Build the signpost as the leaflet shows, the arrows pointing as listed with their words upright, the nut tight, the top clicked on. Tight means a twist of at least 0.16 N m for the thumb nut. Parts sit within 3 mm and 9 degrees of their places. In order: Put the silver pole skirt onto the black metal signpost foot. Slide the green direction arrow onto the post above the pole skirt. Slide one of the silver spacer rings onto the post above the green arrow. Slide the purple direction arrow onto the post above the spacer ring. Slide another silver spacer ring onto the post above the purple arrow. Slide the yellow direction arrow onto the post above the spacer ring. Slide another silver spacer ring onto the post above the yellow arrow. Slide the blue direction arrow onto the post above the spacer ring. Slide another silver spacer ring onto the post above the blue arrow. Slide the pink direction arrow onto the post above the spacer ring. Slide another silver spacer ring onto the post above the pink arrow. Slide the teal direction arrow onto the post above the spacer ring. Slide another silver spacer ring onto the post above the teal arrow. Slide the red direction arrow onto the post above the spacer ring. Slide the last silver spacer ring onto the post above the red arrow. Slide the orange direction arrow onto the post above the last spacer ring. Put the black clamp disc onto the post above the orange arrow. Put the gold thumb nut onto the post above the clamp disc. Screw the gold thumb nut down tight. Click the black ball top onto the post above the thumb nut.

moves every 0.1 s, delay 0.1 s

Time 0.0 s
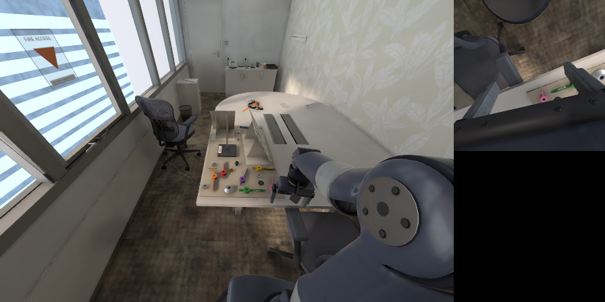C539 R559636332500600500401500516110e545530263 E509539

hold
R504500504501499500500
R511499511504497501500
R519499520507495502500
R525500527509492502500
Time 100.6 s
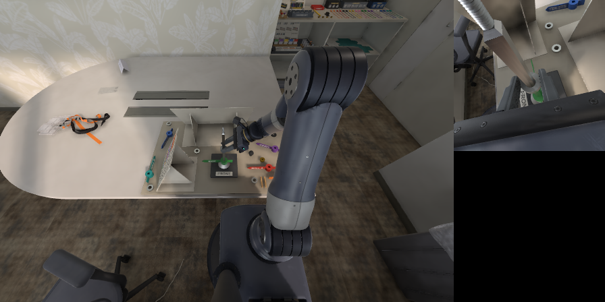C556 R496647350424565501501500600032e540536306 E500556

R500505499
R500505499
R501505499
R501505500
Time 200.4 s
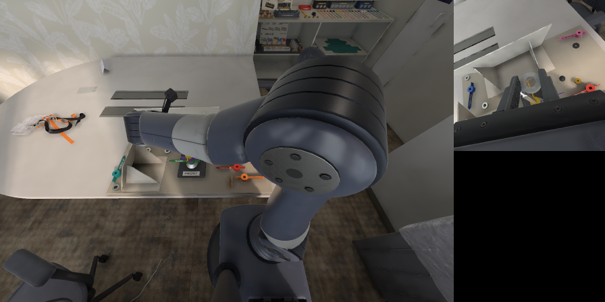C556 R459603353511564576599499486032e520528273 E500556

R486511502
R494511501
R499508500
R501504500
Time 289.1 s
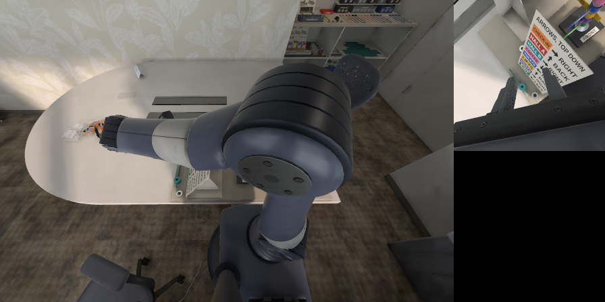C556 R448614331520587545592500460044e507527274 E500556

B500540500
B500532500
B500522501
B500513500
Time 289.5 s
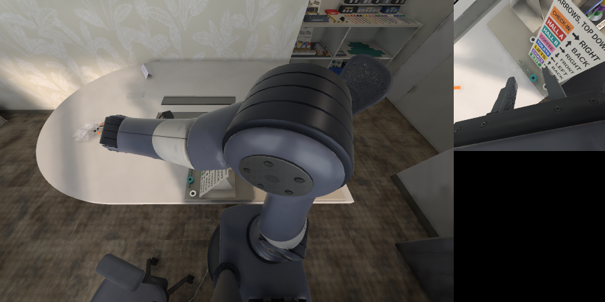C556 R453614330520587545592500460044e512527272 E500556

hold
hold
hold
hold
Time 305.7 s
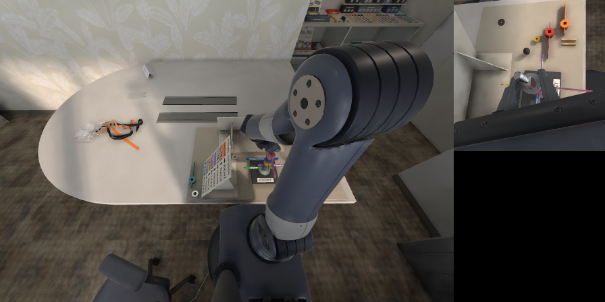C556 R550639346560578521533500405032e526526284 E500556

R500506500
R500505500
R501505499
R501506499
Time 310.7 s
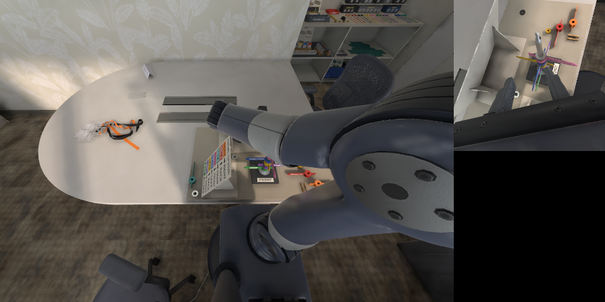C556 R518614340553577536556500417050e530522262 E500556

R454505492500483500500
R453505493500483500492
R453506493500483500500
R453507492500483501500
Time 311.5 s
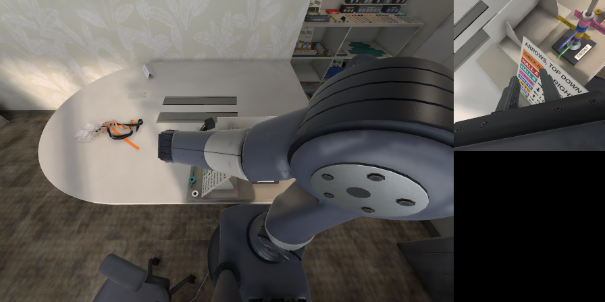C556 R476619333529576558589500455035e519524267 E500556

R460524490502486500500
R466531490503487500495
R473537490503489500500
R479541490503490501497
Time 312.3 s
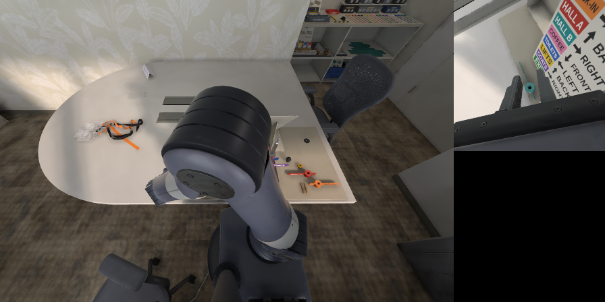C556 R453651324509572568599501486027e488535273 E500556

R485544490497492500500
R486544491497493500500
R489546494497493500500
R492546497497495500500
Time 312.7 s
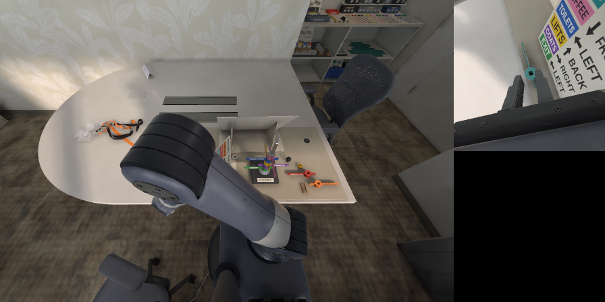C556 R447671321502575566600500497022e472546275 E500556

R496540500498497500500
R499534501
R501527502499499501500
R502522502
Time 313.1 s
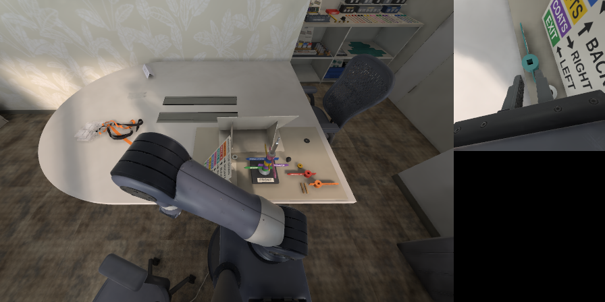C556 R445686321500576565600500500022e462558279 E500556

R501515502
R501510501
R501505501
hold
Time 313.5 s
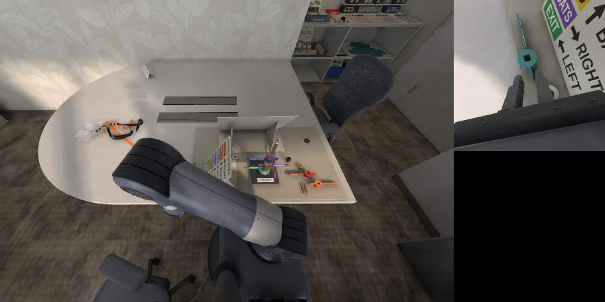C556 R446691322500576564600500500022e459563280 E500556

hold
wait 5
R501501501500500500503
R501503502
R501504502
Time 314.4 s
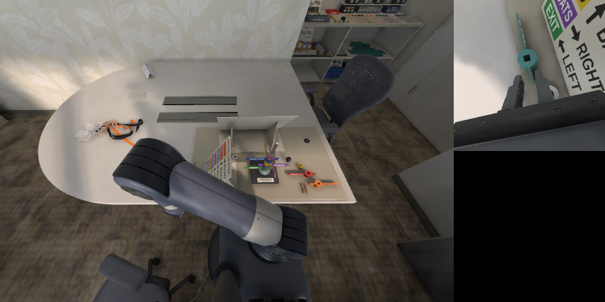C556 R446692322500577564600500500022e459564281 E500556

R501504502500500500494
R501505502
R501505502
R501505502
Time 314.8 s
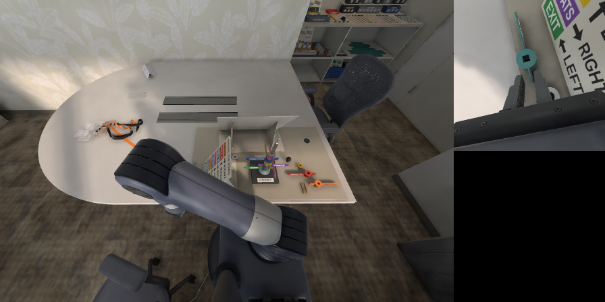C556 R446694323500577564600500500016e458566282 E500556

R501505502
R501504502
R501504502
R501505502
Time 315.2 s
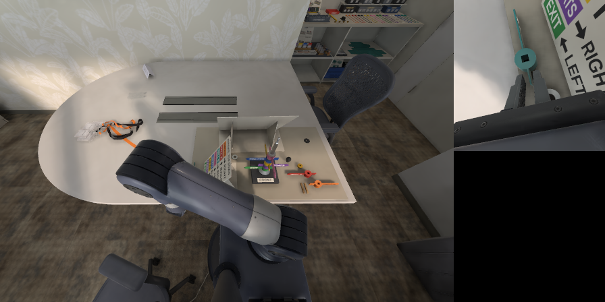C556 R446696324500577564600500500016e457568283 E500556

R501505502
R501504502
R501503502
hold
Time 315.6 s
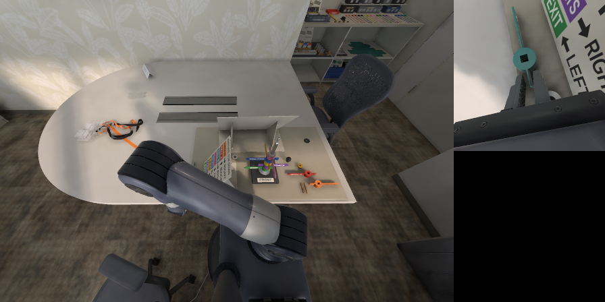C556 R446698325500577564600500500016e456570284 E500556

hold
hold
R501500500500501500484
hold
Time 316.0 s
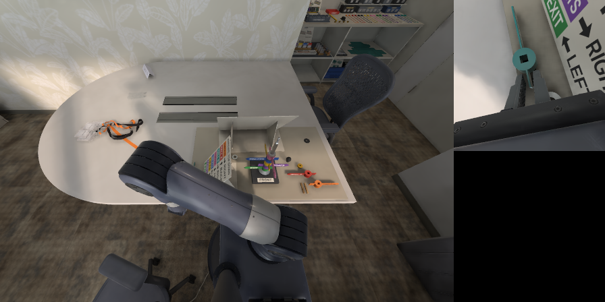C556 R446699325500577564600500500009e456570284 E500556

hold
hold
hold
hold
R500492500
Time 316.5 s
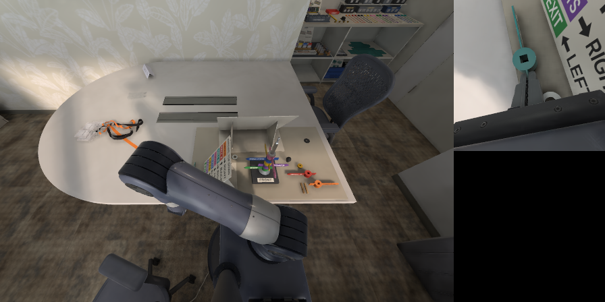C556 R446699325501577564600500499002e456570284 E500556

R500484500
R501475500
R502468500
R504460500500502500500
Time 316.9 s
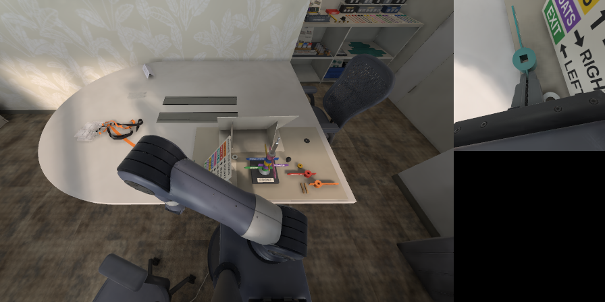C556 R446689325500577564600500499002e461561283 E500556

R506455501500504500500
R507453501500505500500
R507454501500505500500
R507453502501506500500
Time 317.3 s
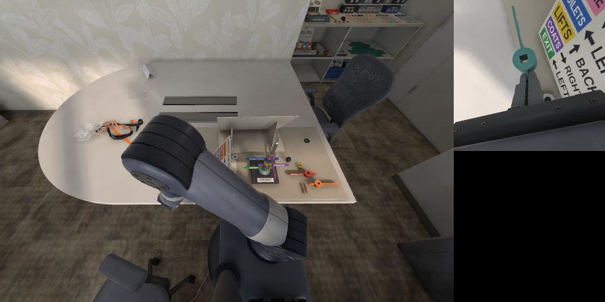C556 R448669325504577564600500493002e475545279 E500556

R507454503500506500500
R508454503500506500500
R508452503500506500500
R508452502500505500500
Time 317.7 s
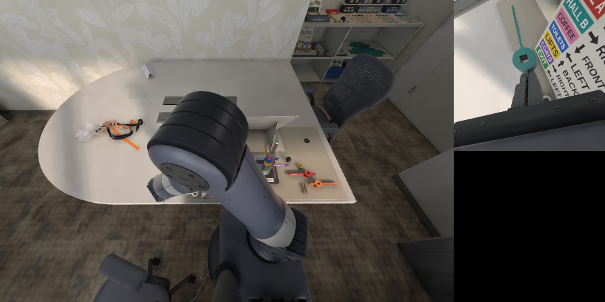C556 R451649327510577563599500484002e491533274 E500556

R507452502501505500500
R508452503501506500500
R510454503500507499500
R516455505500510499500
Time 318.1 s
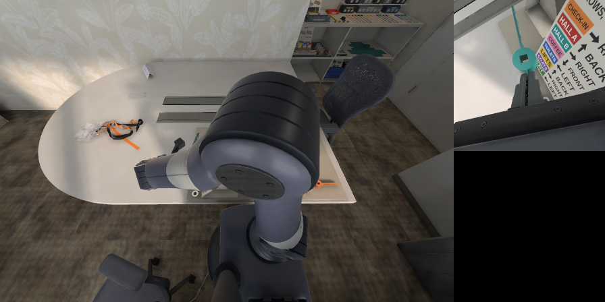C556 R455628328515577562597500476002e505527270 E500556

R521458506500513500500
R526467506500516500500
R529477507501517500500
R530486507501517500500
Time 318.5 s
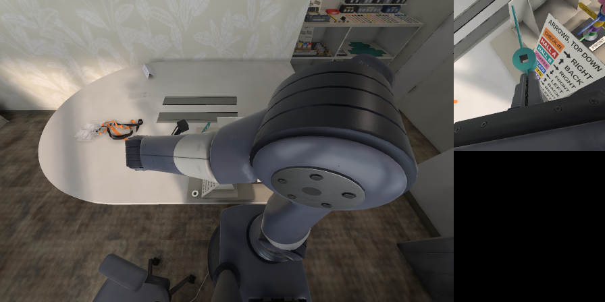C556 R465614330529577557589500455002e514524268 E500556

R531493508500517499500
R532496508500518499500
R532498508500517500500
R532498508501516500500
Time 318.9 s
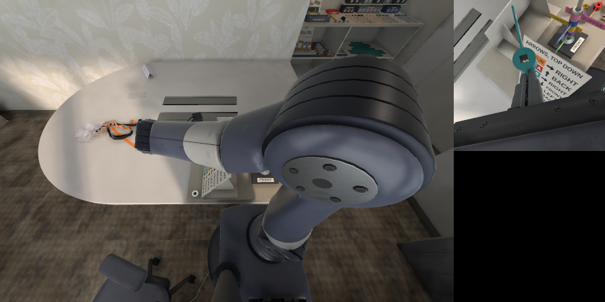C556 R478612333542577548575500434002e517524269 E500556

R532498508500517500500
R532498508500517500500
R532499509500517499500
R533499508500517499500
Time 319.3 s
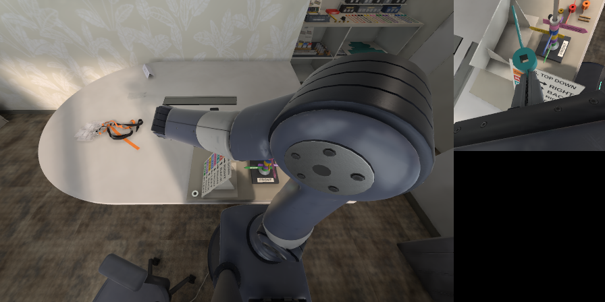C556 R492611337553577535555500417002e518524271 E500556

R534499508500516500500
R537499508501517500500
R539500509501517500500
R543500509500516500500
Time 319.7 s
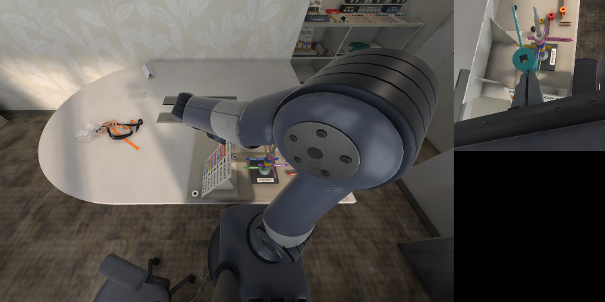C556 R508611341560577521532500405002e520524273 E500556

R545500508500515499500
R547501508500514499500
R546503508500513499500
R543502506500511500500
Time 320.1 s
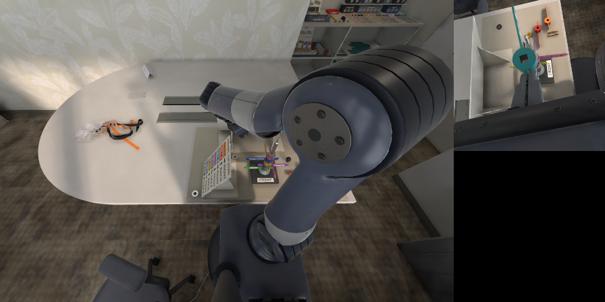C556 R527612344564577507511500401002e524524276 E500556

R536502505501508500500
R526504503501505499500
R518507502500504499500
R510509501
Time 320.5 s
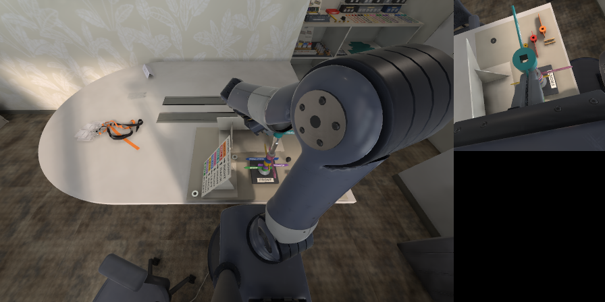C556 R539614346564577501501500400002e525524278 E500556

R504508500
R500505500
hold
hold
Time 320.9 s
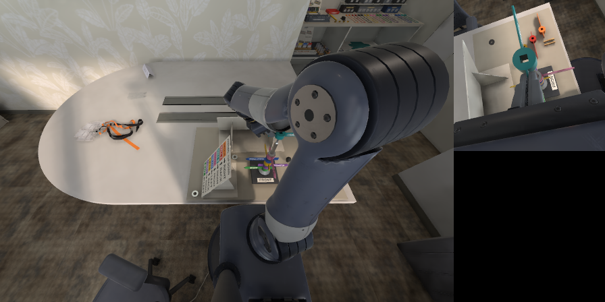C556 R540617346564576500500500400002e525525279 E500556

hold
R501501499
R501503499
R501505499
R501505499
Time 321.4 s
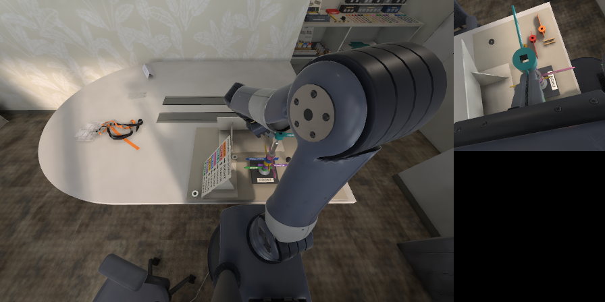C556 R540618346564576500500500400002e525525280 E500556

R501505500
R500505500
R500506500
R501506500
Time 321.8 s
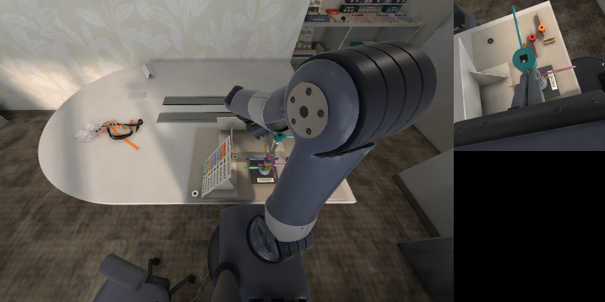C556 R540620346564576500501500400002e524525281 E500556

R501505500
R501505499
R501505499
R501504499
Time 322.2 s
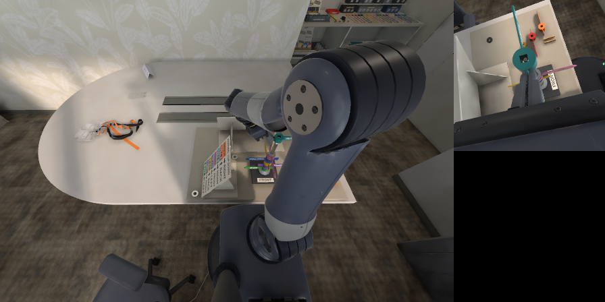C556 R540623346564576500501500400002e524526283 E500556

hold
hold
hold
R500500500499501500500
R500501499
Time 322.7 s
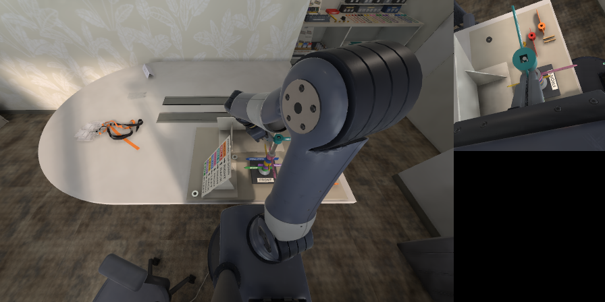C556 R540623346564577500500500400002e524526283 E500556

R501503499
R501504499
R501505499
R500505499
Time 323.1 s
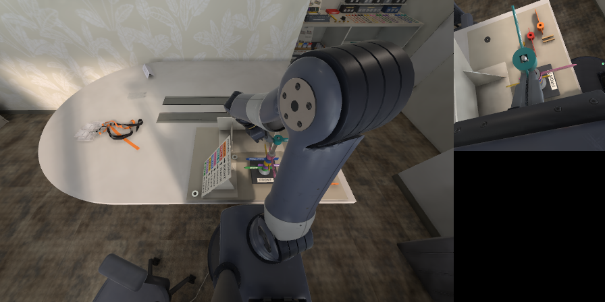C556 R540625346564576499500499400002e523526285 E500556

R500505499
R501505500
R501505500
R501506500
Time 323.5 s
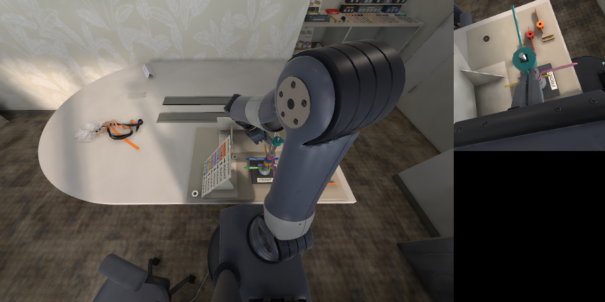C556 R540628346564576499500499400002e523527286 E500556

R500506499
R500505499
R500505499
R500505499500500501500
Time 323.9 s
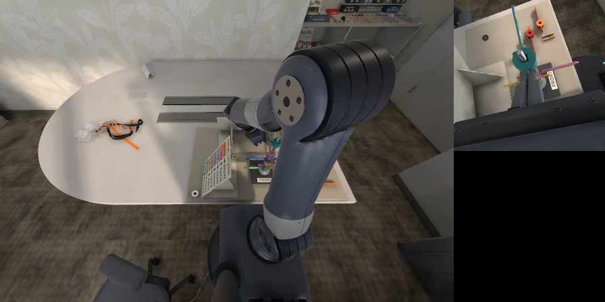C556 R540630346565576499500499400002e522527288 E500556

R500505499
R500505499
R500506500
R500506500
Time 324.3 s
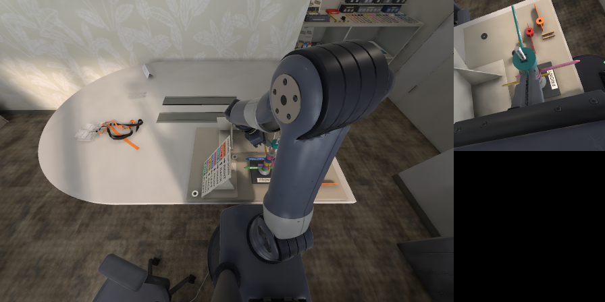C556 R540633345564577499500499400002e522528289 E500556

R500505500
R500505499
R500505499
R500505500
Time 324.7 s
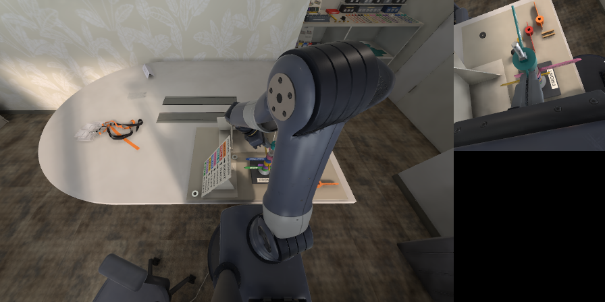C556 R540635346564577499500499400002e521529291 E500556

R500505500
R500505500
R500505499
R500505499
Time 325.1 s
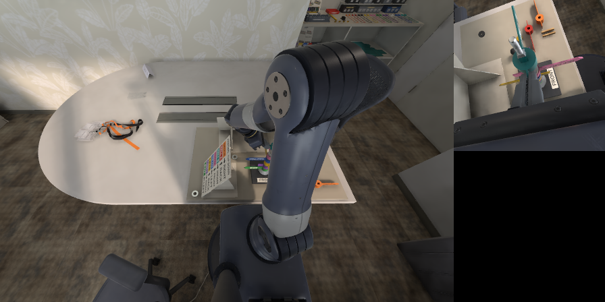C556 R540638346564577499500499400002e520529293 E500556

R500505500
R500506500
R500506499
R500505499
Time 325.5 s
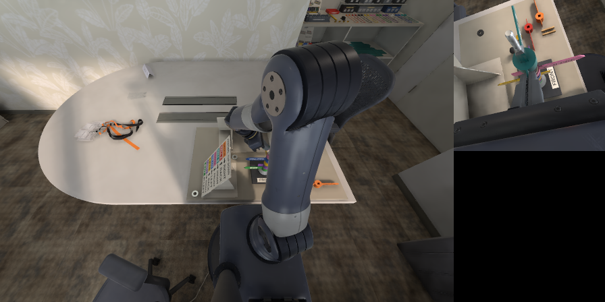C556 R540640346564577499500499400002e520530295 E500556

R500505499
R500505500
R500505500
R500505499
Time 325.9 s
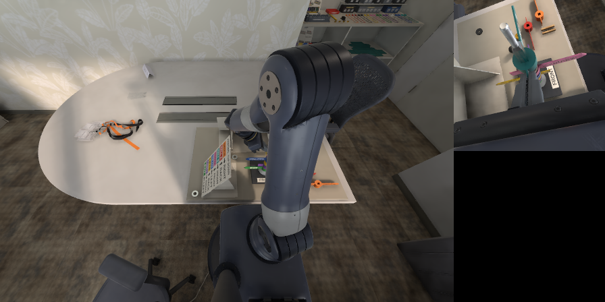C556 R540643346564577499500499400002e519531297 E500556

R500506499
R500505500
R500505500
R500505500
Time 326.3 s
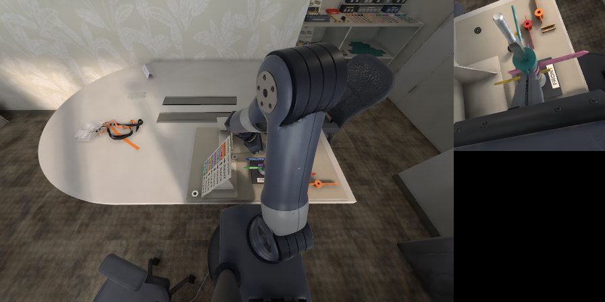C556 R540645346564577499500499400002e519532298 E500556

R500505499
R500505499
R500505499
hold
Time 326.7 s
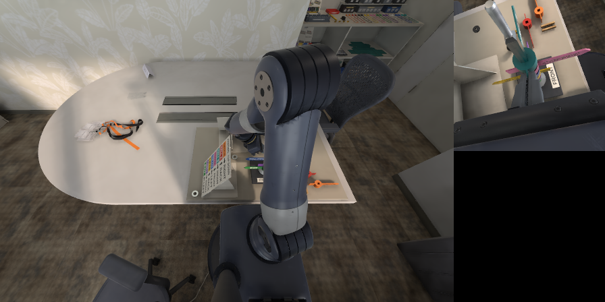C556 R540648346564577499500499400002e518533300 E500556

hold
R500500500500500501516
hold
hold
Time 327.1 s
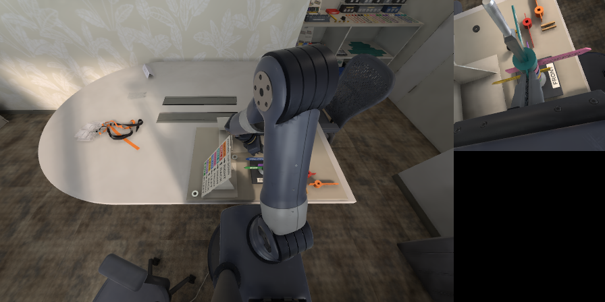C556 R540648346564577499500499400011e518533300 E500556

hold
hold
hold
R500493499500500499500
R499485499
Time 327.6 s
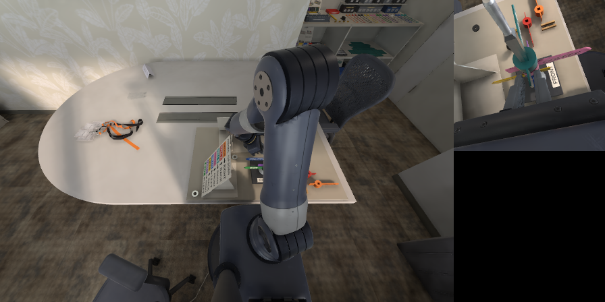C556 R540647346564577499500499400018e518533300 E500556

R497476499
R496470499500500499500
R494463499
R492458499
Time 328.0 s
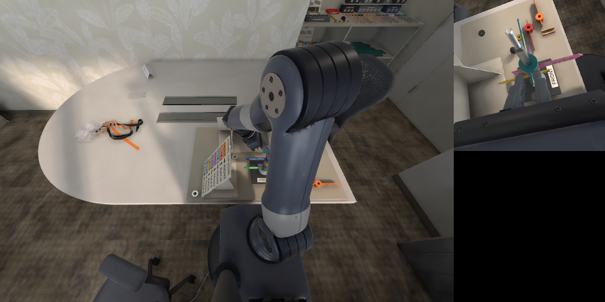C556 R538634346565576499500499400018e520529291 E500556

R484458496501500501500
R475464492
R467475489500500501500
R460484487499500501500
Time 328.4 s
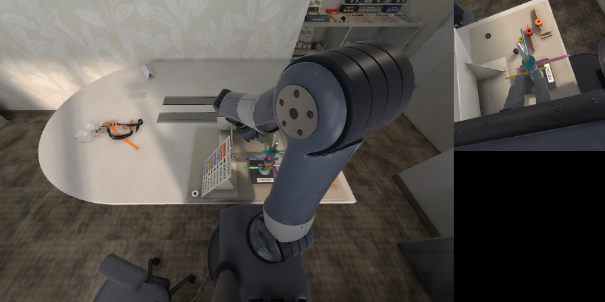C556 R527619343564577500500500400018e521525281 E500556

R457492485500500501500
R457498484500500501504
R457501484500499501500
R457503484500499501505
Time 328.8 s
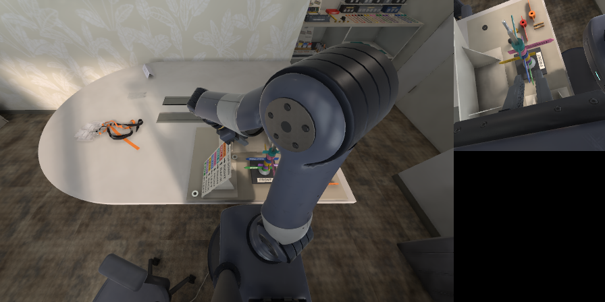C556 R508617336563578501501501400022e516526280 E500556

R456504484
R457505484499500500504
R458505484499499500500
R458506483500499500503
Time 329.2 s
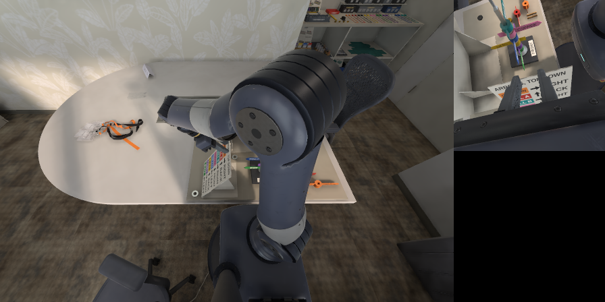C556 R489618330563578502503500400029e507529281 E500556

R459509484500499500500
R460514485499498500504
R463522486
R468528487500499500503
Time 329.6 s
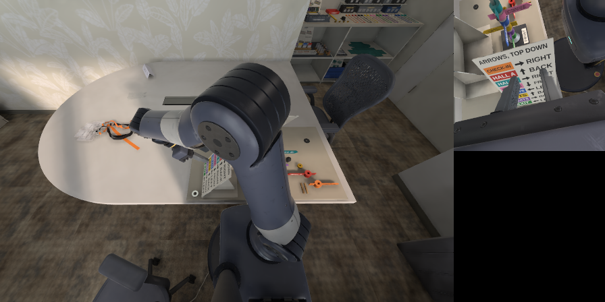C556 R471624323564577503505500400036e495534283 E500556

R473534489
R478538491500499500504
R483541492
R486543493500500501503
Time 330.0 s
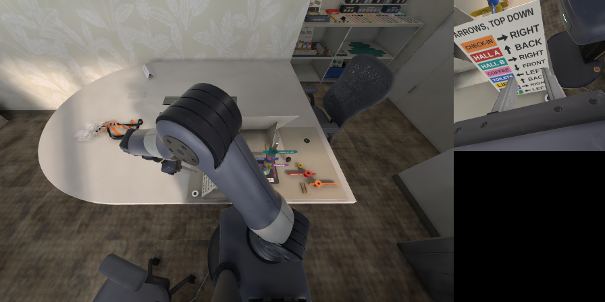C556 R461640319564577504506500400043e482542286 E500556

R487545494
R488544495500500501504
R489544494
R489543494
